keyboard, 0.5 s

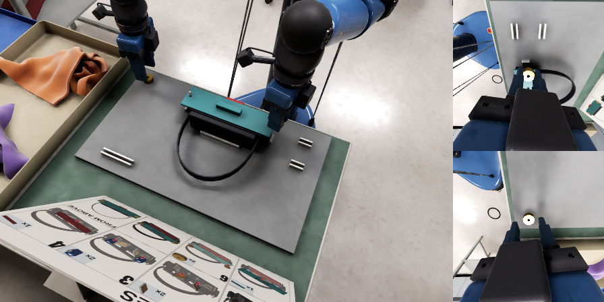R -188 578 579, 0 100 0, -25 0 -97, 42. L 123 524 389, -1 100 -2, -57 -2 -82, 22. Base. Camera 632, 2 86 51, 100 -3 0

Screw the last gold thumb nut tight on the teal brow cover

R> d1 f2 L> d2 f3 w2 x11
